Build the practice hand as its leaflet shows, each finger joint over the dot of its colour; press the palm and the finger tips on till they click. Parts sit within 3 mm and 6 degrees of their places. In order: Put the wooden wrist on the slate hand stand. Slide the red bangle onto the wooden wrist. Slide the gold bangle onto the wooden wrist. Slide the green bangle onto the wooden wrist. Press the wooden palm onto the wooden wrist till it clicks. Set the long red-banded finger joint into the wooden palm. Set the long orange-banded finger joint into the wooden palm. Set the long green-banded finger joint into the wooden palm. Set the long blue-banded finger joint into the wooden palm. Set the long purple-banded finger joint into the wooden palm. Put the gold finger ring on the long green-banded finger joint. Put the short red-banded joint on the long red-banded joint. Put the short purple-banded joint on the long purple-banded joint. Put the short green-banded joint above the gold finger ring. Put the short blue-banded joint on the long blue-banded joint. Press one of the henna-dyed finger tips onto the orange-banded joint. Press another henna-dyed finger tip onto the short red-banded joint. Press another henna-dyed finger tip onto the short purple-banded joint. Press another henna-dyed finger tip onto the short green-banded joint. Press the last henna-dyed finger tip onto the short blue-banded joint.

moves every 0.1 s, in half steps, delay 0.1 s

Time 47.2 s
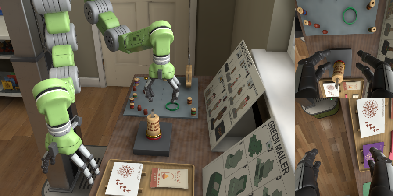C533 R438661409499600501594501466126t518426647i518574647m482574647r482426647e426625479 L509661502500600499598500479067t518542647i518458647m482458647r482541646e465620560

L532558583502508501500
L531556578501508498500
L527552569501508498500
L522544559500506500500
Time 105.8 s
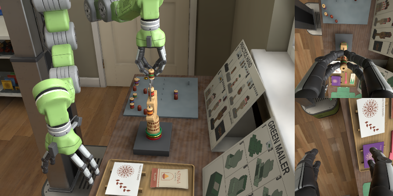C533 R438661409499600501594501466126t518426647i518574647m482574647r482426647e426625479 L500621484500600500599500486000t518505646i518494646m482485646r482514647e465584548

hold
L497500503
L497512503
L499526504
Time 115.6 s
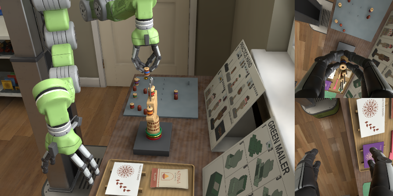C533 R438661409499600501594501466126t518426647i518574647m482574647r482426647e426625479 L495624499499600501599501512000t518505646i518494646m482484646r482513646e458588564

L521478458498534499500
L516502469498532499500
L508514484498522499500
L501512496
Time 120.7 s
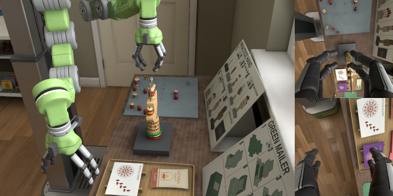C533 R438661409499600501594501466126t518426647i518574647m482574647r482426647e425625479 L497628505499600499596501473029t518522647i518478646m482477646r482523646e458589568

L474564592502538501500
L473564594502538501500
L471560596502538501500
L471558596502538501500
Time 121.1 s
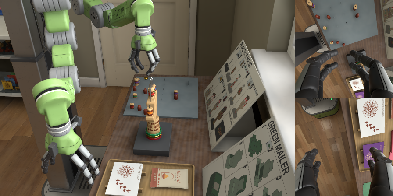C533 R438661409499600502594501466126t518426647i518574647m482574647r482426647e426625479 L492642525499600499585500448029t518522647i518478646m482477646r482523646e448603584

L471560596502540501500
L470562598502540501500
L472560598502538499500
L472556598502538499500
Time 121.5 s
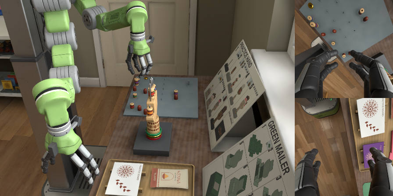C533 R438661409500600502594501466126t518426647i518574647m482574647r482426647e426625479 L486654546499600500567500425029t518522647i518478646m482477646r482523646e436609601

L471554596500538500500
L471554594500536500500
L473550588502532499500
L478544577502526499500
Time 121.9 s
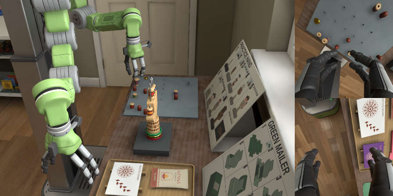C533 R438661409500600502594501466126t518426647i518574647m482574647r482426647e426625479 L480666566500600499543499410029t518522647i518478646m482477646r482523646e420612613

L484536562502520501500
L485528548502514501500
L489520532
L495512519500502500500
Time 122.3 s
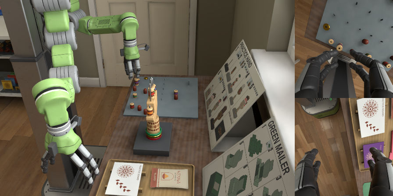C533 R438661409500600501594501466126t518426647i518574647m482574647r482426647e426625479 L476674580500600500528500404029t518522647i518478646m482477646r482523646e408616616

L499506510
Le504548501
hold
hold
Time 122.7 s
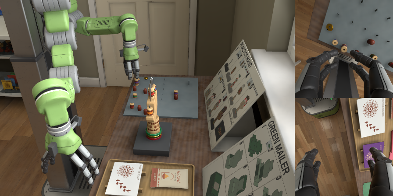C533 R438661409500600501594501466126t518426647i518574647m482574647r482426647e426625479 L475676583500600500527500404029t518522647i518478646m482477646r482523646e406616615

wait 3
L501500502
hold
Le506546502
hold
L500504500t500498500i500502500m500502500r500498500
Re500498500 L500516500t500497499i500504499m500503499r500496499e501518502
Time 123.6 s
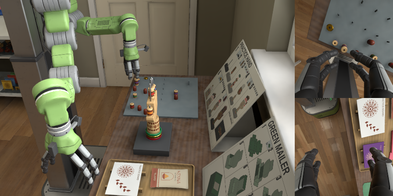C533 R438661409500600501594501466126t518426647i518574647m482574647r482426647e426625479 L476676583500600500527500404029t518522647i518478646m482477646r482523646e406616615

L499528502t500493498i500509498m500509498r500491498
L499536502t500499500i500501500m500501500r500499500
L500538500t500502501i500498501m500499501r500502501
L500530500t500503501
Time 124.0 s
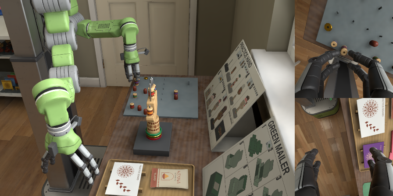C533 R438661409500600501594501466126t518426647i518574647m482574647r482426647e426625479 L476681583500600500527500404018t518517645i518483645m482483645r482517645e406620615

L499518502
hold
hold
Le497526503
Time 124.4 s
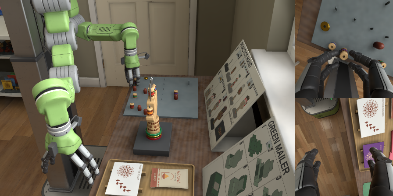C533 R438661409500600501594501466126t518426647i518574647m482574647r482426647e426625479 L476686583500600500527500404024t518520647i518480646m482480646r482520646e406621615

Lt500495500i500505500m500504500r500495500
hold
Lt500495500i500505500m500504500r500495500
Lt500495500i500505500m500504500r500495500
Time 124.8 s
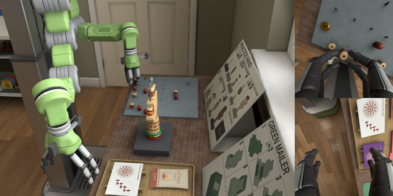C533 R438661409500600501594501466126t518426647i518574647m482574647r482426647e426625479 L476686583500600500527500404018t518517647i518483647m482482646r482517647e406623615

Lt501500500i500500499m500504500r500495500
Lt500501500m500504500r500495500
Li500500499m500505500r500495500
Lr500495500
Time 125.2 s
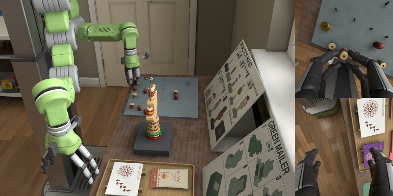C533 R438661409500600501594501466126t518426647i518574647m482574647r482426647e426625479 L476686583500600500527500404016t519516647i518483647m482486646r482512647e406623615

Li500499500m500505500r500495500
Lm500505500r500495500
Lm500505500
Lt500497499i500502500m500502499r500498499
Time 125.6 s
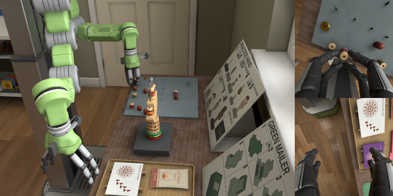C533 R438661409500600501594501466126t518426647i518574647m482574647r482426647e426625479 L476686583500600500527500404018t518517647i518482646m482492647r482506647e406623615

Lt500493498i500507498m500507497r500492496
Lt500494499i500504500m500503499r500498499
Lt500498499i500502499m500504498r500496498
Lt500496498i500508497m500509496r500491496
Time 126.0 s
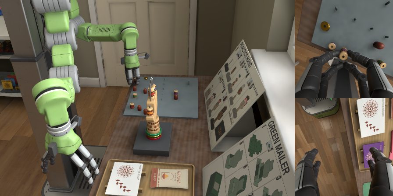C533 R438661409500600501594501466126t518426647i518574647m482574647r482426647e426625479 L476686583500600500527500404015t518514647i518483646m482493647r482505647e406623615

Lt500493496i500514494m500514493r500486493
Lt500492497i500513495r500486493
hold
Li500511496
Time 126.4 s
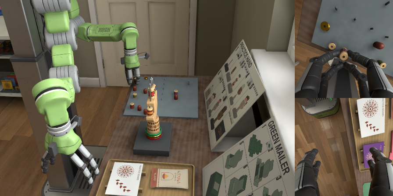C533 R438661409500600501594501466126t518426647i518574647m482574647r482426647e426625479 L476686583500600500527500404013t518514646i518485645m482494646r482505646e406623615

L499496502
L499488502
L501476498
L502458494
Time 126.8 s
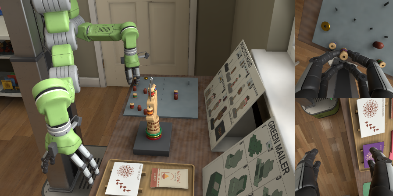C533 R438661409500600501594501466126t518426647i518574647m482574647r482426647e426625479 L476685583500600500527500404013t518514646i518485645m482494646r482505646e406622615

L506444479500498500500
L510436455500494500500
L514434431500490500500
L515438417500484500500
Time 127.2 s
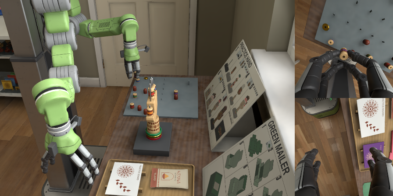C533 R438661409500600501594501466126t518426647i518574647m482574647r482426647e426625479 L477674578501600500529500404013t518514646i518485645m482494646r482505646e411621616

L518446408499478502500
L521448404499474502500
L521448404499472502500
L519450404498470499500
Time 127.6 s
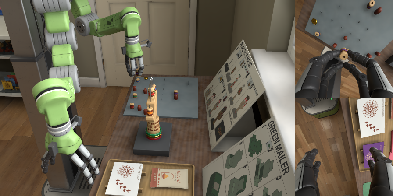C533 R438661409499600501594501466126t518426647i518574647m482574647r482426647e426625479 L481661558500600501544500410013t518514646i518485645m482494646r482505646e428620609

L519450404498470499500e559470433
L518450406498470499500e554464427
L518450406498470499500
L518450406498470499500
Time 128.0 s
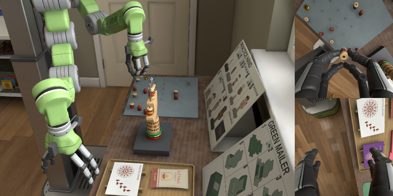C533 R438660409499600501594501466126t518426647i518574647m482574647r482426647e426624479 L485650536500600501563501422013t518514646i518485645m482494646r482505646e441613594

L520446408498470499500
L519444410496470499500
L517440411496470499500
L514436415498470499500
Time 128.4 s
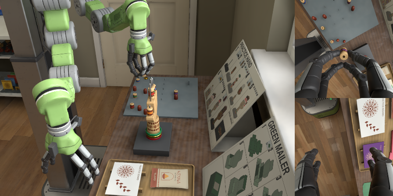C533 R438661409499600501594501466126t518426647i518574647m482574647r482426647e426624479 L489639515500600501579501439013t518514646i518485645m482494646r482505646e451604576

L513430417498470499500
L512428416496470499500
L512434414496470499500
L514448408499470498500
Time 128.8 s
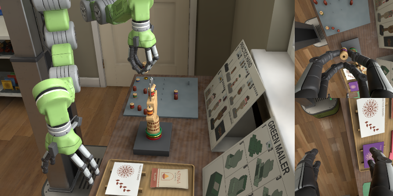C533 R438661409499600501594501466126t518426647i518574647m482574647r482426647e426624480 L492625496500600501591501458013t518514646i518485645m482494646r482505646e458589559

L514466407499472498500
L515486413496476499500
L511500424496480499500
L512506439496486499500
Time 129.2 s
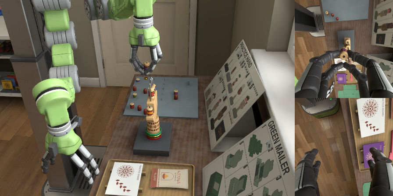C533 R438661409499600501594501466126t518426647i518574647m482574647r482426647e425624480 L495617476499600502598501478013t518514646i518485645m482494646r482505646e464580541

L510506455496492499500
L504506476
L502504492
L502502501497500497500
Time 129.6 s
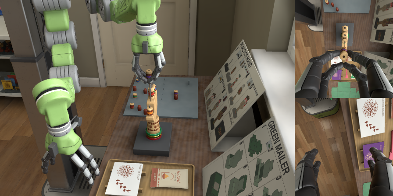C533 R438661409499600501594501466126t518426647i518574647m482574647r482426647e425624480 L496618465499600502599501485013t518514646i518485645m482494646r482505646e467579531

hold
hold
hold
hold
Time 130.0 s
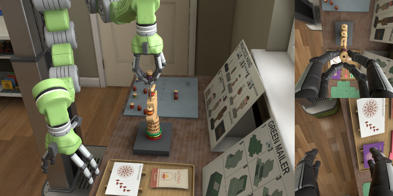C533 R438661409499600501594501466126t518426647i518574647m482574647r482426647e425624480 L497618464500600500599500486013t518514646i518485645m482494646r482505646e467580531

hold
L497498505
hold
hold
L497498503
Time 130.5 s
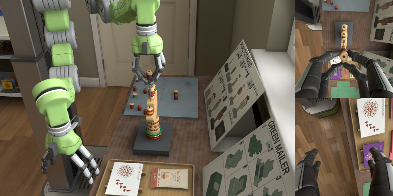C533 R438661409499600501594501466126t518426647i518574647m482574647r482426647e425624480 L497618464500600500599500485013t518514646i518485645m482494646r482505646e467580532

hold
L499502504
L499508504
L498510506
L497508505e499504502
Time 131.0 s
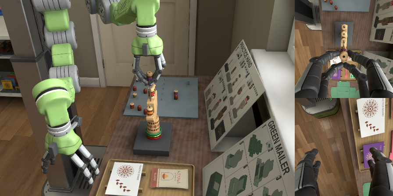C533 R438661409499600501594501466126t518426647i518574647m482574647r482426647e425624480 L497620465500600500599500485013t518514646i518485645m482494646r482505646e467581532

L497506503e500500500
L497506503e500502500
L497504503
hold
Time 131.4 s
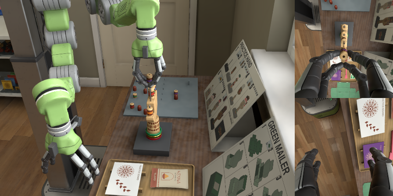C533 R438661409499600501594501466126t518426647i518574647m482574647r482426647e425624480 L497621465500600500599500485013t518514646i518485645m482494646r482505646e467582532

hold
hold
hold
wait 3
L497510503
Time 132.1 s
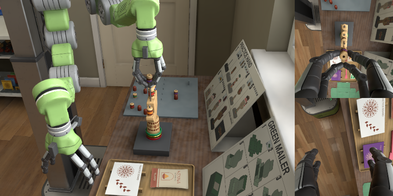C533 R438661409499600501594501466126t518426647i518574647m482574647r482426647e425624480 L496621465500600500599500485013t518514646i518485645m482494646r482505646e466582532

L497526503
L499546502
L499556502
L499552504
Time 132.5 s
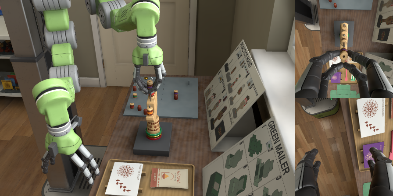C533 R438661409499600501594501466126t518426647i518574647m482574647r482426647e425624480 L497629465500600501599500485013t518514646i518485645m482494646r482505646e466586532

L497542503498500499500
L497528503
L497516503t500494498i500508498m500510496r500490496
Lt500498499i500503499m500503498r500496498
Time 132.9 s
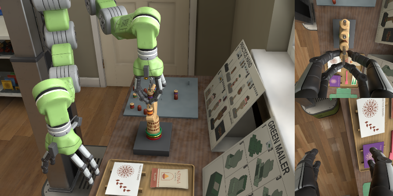C533 R438661409499600501594501466126t518426647i518574647m482574647r482426647e425624480 L497637465500600500599500485013t518514646i518485645m482494646r482505646e466592534

Lt500501500i500499500m500499500r500501500
Lt500501500i500499500m500499500r500501500
Lt500502500i500498500m500499500r500502500
Lt500502500i500498500m500498500r500502500
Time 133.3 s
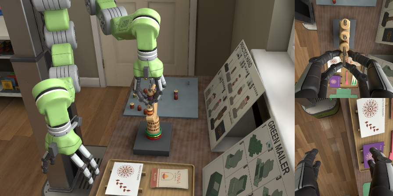C533 R438661409499600501594501466126t518426647i518574647m482574647r482426647e425624480 L496638465500600500599500485016t518516646i518483646m482492646r482507647e466592534

L499498504t500506500i500494500m500493500r500507500
Lm500489500r500513500
Lt500502500i500496501m500490500
Li500500501
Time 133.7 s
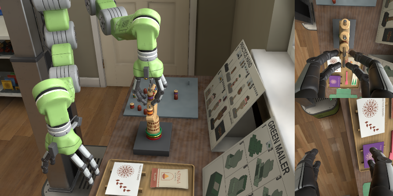C533 R438661409499600501594501466126t518426647i518574647m482574647r482426647e425624480 L497638465500600500599500485027t518521646i518478646m482484646r482515647e466592534

Li500502500
Li500502500
hold
hold
L498488501
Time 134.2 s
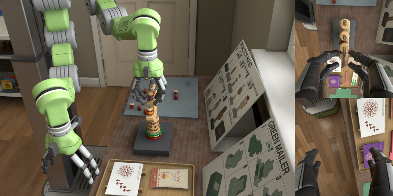C533 R438661409499600501594501466126t518426647i518574647m482574647r482426647e425624480 L497638465500600500599500485025t518520646i518479646m482480646r482520647e466592534

L497472503
L497448503
L497432505
L498428508
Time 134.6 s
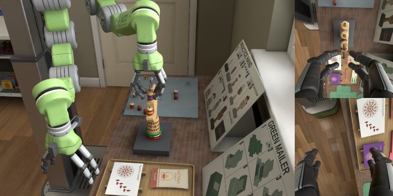C533 R438661409499600501594501466126t518426647i518574647m482574647r482426647e425624480 L496630465500600500599500485025t518520646i518479646m482480646r482520647e466590533

L498436516500502500500t500503500i500497500m500497500r500503500
L498456541500516500500t500505500i500496500m500495500r500505500
L497476567502530501500
L497498590502536501500
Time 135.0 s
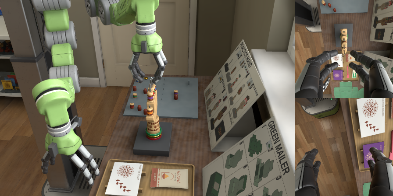C533 R438661409499600502594501466126t518426647i518574647m482574647r482426647e425624480 L496619470501600499597499477031t518524647i518476646m482477646r482523647e466583536

L495514604502536501500
L496530611504536501500
L497540607504538501500
L498548603504538501500
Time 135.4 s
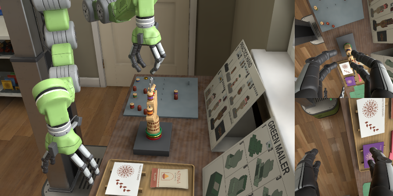C533 R438661409500600502594501466126t518426647i518574647m482574647r482426647e425624480 L496622492501600499588499452034t518525646i518475646m482475646r482525647e462587553

Re501502498 L497552600504538501500e470518585
L497554600504538501500e469528581
L497556600502538501500e471548573
L498558601502538501500
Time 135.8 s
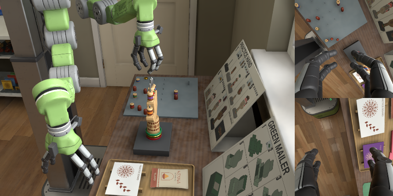C533 R438661409500600502594501466126t518426647i518574647m482574647r482426647e425624479 L496632511501600499573499432034t518525646i518475646m482475646r482525647e455594572

L498558601502538501500
L498558601504538501500
L497558600504538499500
L497558600502538499500
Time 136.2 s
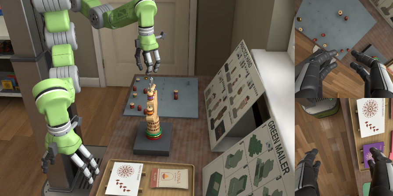C533 R438661409499600501594501466126t518426647i518574647m482574647r482426647e426625479 L496645535500600499548499412034t518525646i518475646m482475646r482525647e447604588

L497558600502538501500
L498558603502538501500
L498558601502538501500
L497558598502538501500
